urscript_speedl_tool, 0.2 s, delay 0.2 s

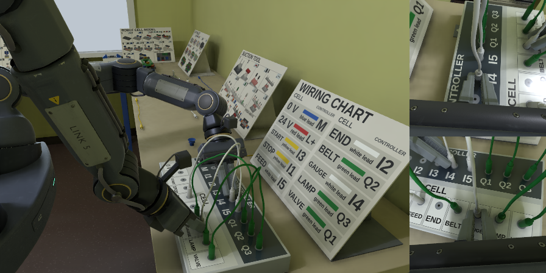R -17 421 481, 55 75 35, 54 0 -84, 11. L 60 422 599, 19 75 -63, -96 0 -29, 11. Base. Camera 1267, 0 42 91, 100 0 0

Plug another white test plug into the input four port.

speedl(in_tool([0.010, 0.001, -0.009, 0.00, 0.00, 0.00]), a=5) # right
rq_move(255) # right
speedl(in_tool([0.008, 0.002, -0.011, 0.00, 0.00, 0.00]), a=5) # left
rq_move(255) # left
set_base([0.000, 0.000, 0.00])
